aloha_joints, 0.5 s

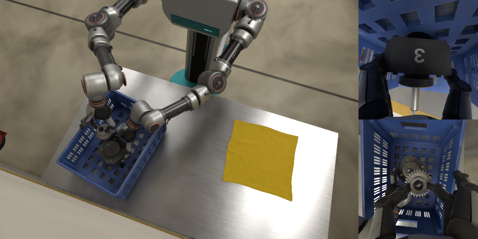R joints 95 14 -78 60 74 -89 132, 803 -152 233, 34 2 -94, 5 -100 -1, 26, tips 0 -22 144, 23 78 145, 0 22 146, -23 86 142. L joints 71 -7 -53 37 -144 45 104, 837 -116 84, 72 -33 -61, 43 90 0, 105, tips 0 60 146, 23 -65 148, 0 -63 147, -23 -85 143. Torso joints 705. Base. Camera 1025 258 1187, -36 -13 -92, -37 93 1
[1.244, -0.126, -0.920, 0.649, -2.520, 0.788, 1.824, 0.84, 0.000, 0.060, 0.146, 0.023, -0.065, 0.148, 0.000, -0.063, 0.147, -0.023, -0.085, 0.143, 1.656, 0.245, -1.363, 1.053, 1.295, -1.550, 2.303, 0.21, 0.000, -0.022, 0.144, 0.023, 0.078, 0.145, 0.000, 0.022, 0.146, -0.023, 0.086, 0.142, 0.705, 0.000, 0.000, 0.000]

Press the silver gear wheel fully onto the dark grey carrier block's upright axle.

[1.245, -0.127, -0.919, 0.646, -2.516, 0.791, 1.820, 0.72, 0.000, 0.023, 0.145, 0.023, -0.051, 0.151, 0.000, -0.022, 0.147, -0.023, -0.089, 0.140, 1.667, 0.020, -1.385, 0.647, 1.292, -1.463, 2.138, 0.09, 0.000, 0.010, 0.127, 0.023, 0.078, 0.145, 0.000, -0.025, 0.116, -0.023, 0.089, 0.140, 0.705, 0.000, 0.000, 0.000]
